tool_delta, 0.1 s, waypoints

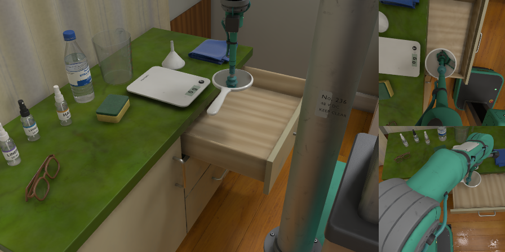R 97 534 884, 0 100 0, 97 0 -22, 0. Camera 757, -2 61 79, 100 4 0

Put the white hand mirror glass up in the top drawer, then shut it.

R527513506500501482500
